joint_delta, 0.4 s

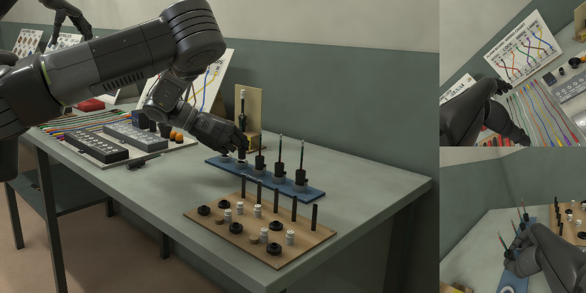R joints 122 31 -132 114 -133 94 18, 581 -251 878, 79 -2 -61, -2 -100 1, 9, tips 16 29 124, 16 62 126, 7 45 63, -10 42 56, -22 42 51. L joints 114 72 -58 109 87 -103 35, 438 362 1104, 0 0 -100, -100 0 0, 96, tips 15 12 123, 21 -106 124, 4 -106 125, -13 -107 122, -28 -104 102. Torso joints 184. Base. Camera -113 -926 1197, 64 70 -32, 74 -68 0

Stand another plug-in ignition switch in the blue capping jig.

R496504504498504490498491t501509498i501491498m500500500r500500500l500500500 B500500500
